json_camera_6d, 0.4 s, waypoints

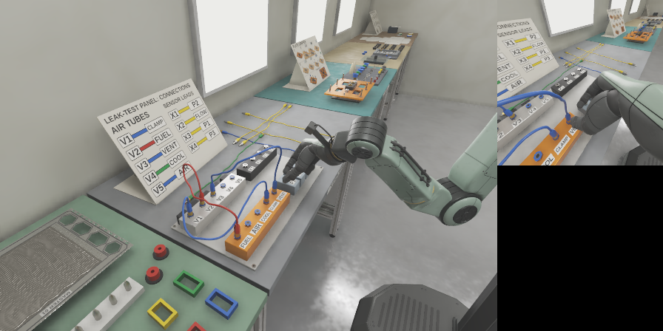R 110 22 774, -58 66 48, 15 -49 86, 12, tips 20 34 149, 20 78 150, 8 52 89, -13 48 79. Base. Camera 1410, -2 -84 -55
{"arm": {"position": [0.110, 0.022, 0.774], "rotation": [-0.801, -0.569, -0.186, 0.152, -0.494, 0.856], "gripper": 0.012, "thumb": [0.020, 0.034, 0.149], "index": [0.020, 0.078, 0.150], "middle": [0.008, 0.052, 0.089], "ring": [-0.013, 0.048, 0.079]}, "base": [0.000, 0.000, 0.000]}

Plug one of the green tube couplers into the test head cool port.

{"arm": {"position": [0.113, -0.050, 0.727], "rotation": [-0.799, -0.567, -0.201, 0.148, -0.508, 0.848], "gripper": 0.011, "thumb": [0.020, 0.033, 0.149], "index": [0.020, 0.079, 0.150], "middle": [0.008, 0.053, 0.089], "ring": [-0.013, 0.048, 0.080]}, "base": [0.000, 0.000, 0.000]}
